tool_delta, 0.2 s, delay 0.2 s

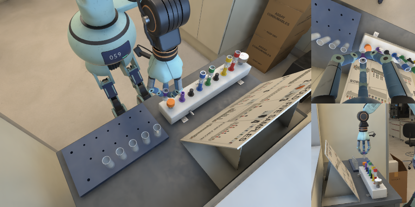R 5 450 342, -1 100 -1, 91 1 41, 12, tips 0 -14 146, 11 6 146, -13 7 146. Base. Camera 592, -5 83 55, 100 5 0

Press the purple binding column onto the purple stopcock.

R508564498499500500489t500515492i479491487m522488486 B500500500
